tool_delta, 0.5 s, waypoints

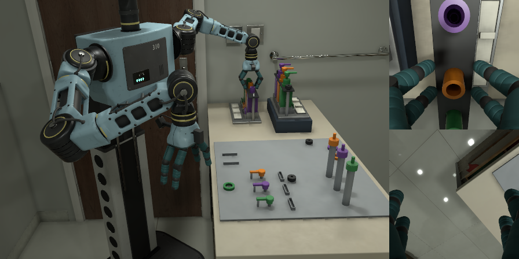R -40 472 767, 0 100 0, 63 0 78, 112, tips 19 -66 131, 19 66 131, -19 66 131, -19 -66 131. L 255 568 1704, 0 100 0, -100 0 2, 42, tips 18 29 131, 19 -29 131, -19 -29 131, -19 29 131. Base. Camera 720, -2 43 90, 100 4 0

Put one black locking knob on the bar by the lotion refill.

R500500500500500500500 L518498466500500496501t500501500i500499501m500500500r500501500 B500500500
